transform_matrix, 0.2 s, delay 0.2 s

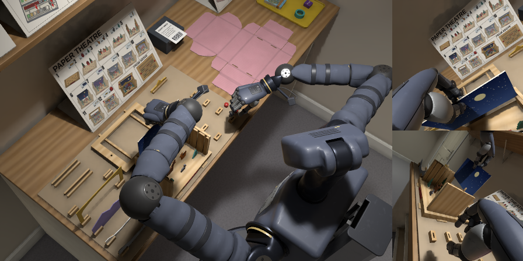R 400 -262 946, 20 37 -91, 44 79 42, 17, tips 14 24 124, 15 69 126, 6 43 74, -10 40 66, -21 39 60. L 544 2 1073, 8 -1 -100, -100 -3 -8, 0, tips 15 -40 124, 24 -53 126, 6 -53 125, -10 -42 56, -22 -41 51. Base. Camera 83 539 2194, 27 -45 -85, -80 -60 7
right matrix: -0.872 0.445 0.205 0.400 0.490 0.791 0.367 -0.262 0.001 0.421 -0.907 0.946; gripper: 0.017; thumb: 0.014 0.024 0.124; index: 0.015 0.069 0.126; middle: 0.006 0.043 0.074; ring: -0.010 0.040 0.066; little: -0.021 0.039 0.060
left matrix: 0.027 -0.997 0.076 0.544 -1.000 -0.028 -0.008 0.002 0.010 -0.075 -0.997 1.073; gripper: 0.000; thumb: 0.015 -0.040 0.124; index: 0.024 -0.053 0.126; middle: 0.006 -0.053 0.125; ring: -0.010 -0.042 0.056; little: -0.022 -0.041 0.051
base: 0.000 0.000 0.000

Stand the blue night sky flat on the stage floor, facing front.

right matrix: -0.872 0.445 0.205 0.400 0.490 0.791 0.367 -0.261 0.001 0.420 -0.907 0.946; thumb: 0.015 0.024 0.124; index: 0.015 0.070 0.126; ring: -0.010 0.040 0.065
left matrix: 0.027 -0.997 0.076 0.542 -1.000 -0.028 -0.008 0.002 0.010 -0.076 -0.997 1.040; thumb: 0.016 -0.046 0.122; index: 0.023 -0.048 0.124; middle: 0.006 -0.049 0.123; ring: -0.011 -0.042 0.056; little: -0.021 -0.041 0.051
